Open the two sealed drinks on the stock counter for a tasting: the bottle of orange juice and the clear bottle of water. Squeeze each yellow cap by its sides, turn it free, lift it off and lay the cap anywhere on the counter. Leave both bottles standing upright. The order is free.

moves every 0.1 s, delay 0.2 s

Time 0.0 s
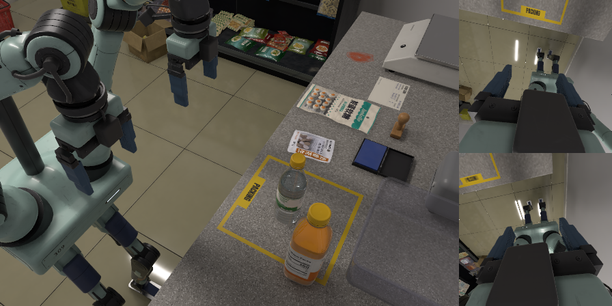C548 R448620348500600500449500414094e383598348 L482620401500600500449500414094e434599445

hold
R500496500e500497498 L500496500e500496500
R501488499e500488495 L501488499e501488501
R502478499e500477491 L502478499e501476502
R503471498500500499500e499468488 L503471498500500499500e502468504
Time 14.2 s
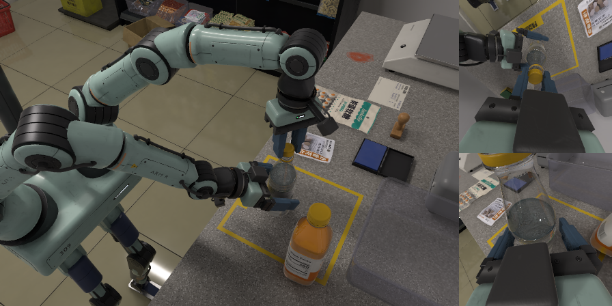C548 R534680382585546526529500404094e425608354 L529644381500600500594500535031e463606410

R495500499 L488525547500548500500
R488500496 L488541543500553500500
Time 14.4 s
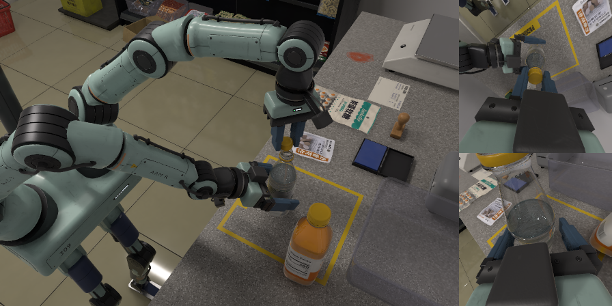C548 R534680382585546525529500404094e425608354 L527643386500600500598500519031e459600417

R477500493 L490554535500556500500
R467500489 L491563528500557500500
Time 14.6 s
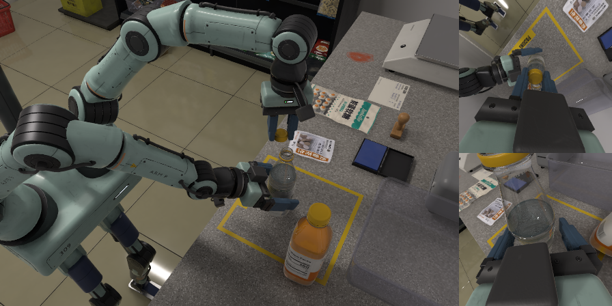C548 R533680382585546525529500404094e425607353 L526647394500600500600500493031e456596424

R460499484500502500500 L493567521500557500500
R458499480500504499500 L494568516500556500500
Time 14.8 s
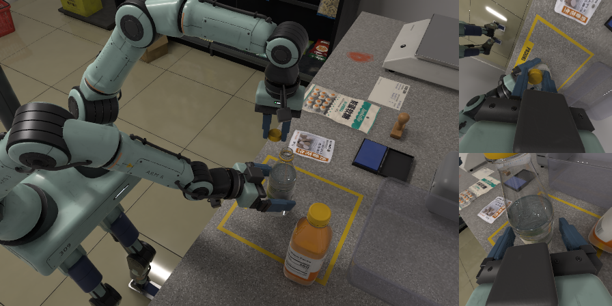C548 R530680381585546525529500404094e424606353 L524653399500600500595500470031e455595427

R464498471500510498500 L496567512500556500500
R472497461499516498500 L497565509500554500500
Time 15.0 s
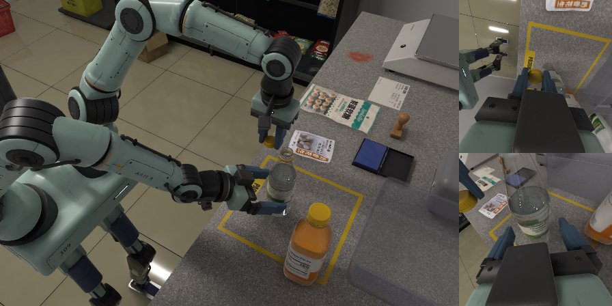C548 R523680378586545525528500404094e418601352 L523667403500600500577500436031e455595431

R481496453499522497500 L498559506500547500500
R488495448499527495500 L498552504500538500500
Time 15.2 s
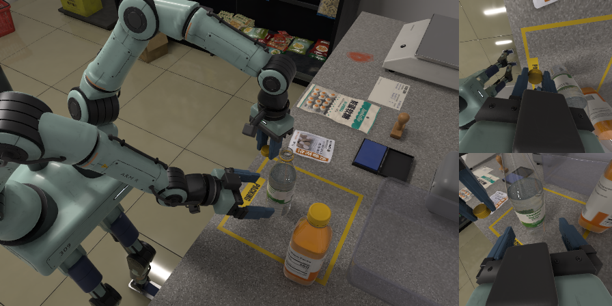C548 R517679374587544520523500403094e415598352 L522677405500600500554500416031e457596432

R499494448499529494500 L499542502500525500500
R510494451499530493500 L499532501
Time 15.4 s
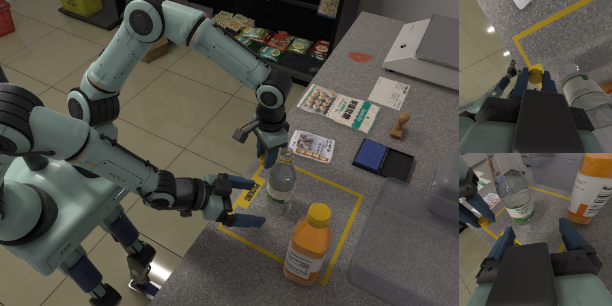C548 R514679368589544512514499401094e413597354 L522685406500600500536500407031e459597432

R522495458499529492500 L500523501
R530497467499527492500 L500515500500502500524
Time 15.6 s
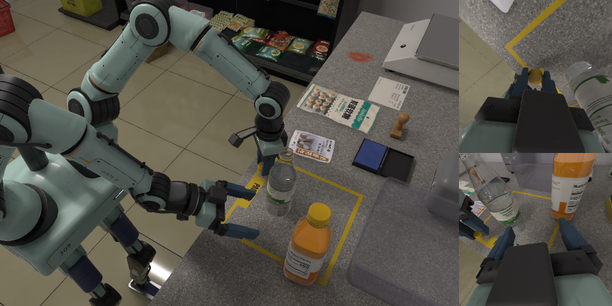C548 R514678358591540495495498400094e413596360 L522694406500600500517500401031e462600431

R530497477499522493500 L500509500
R524498485499517495500
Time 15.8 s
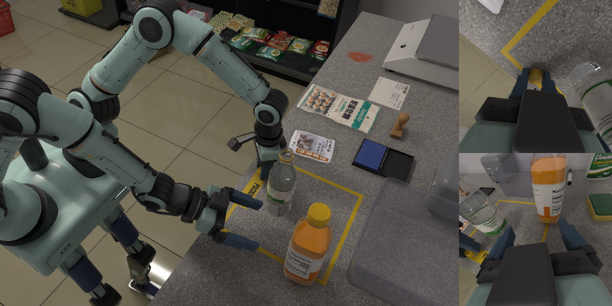C548 R516677353591537484483499401094e415597363 L522697406500600500515500401031e462600431

R515499492
hold
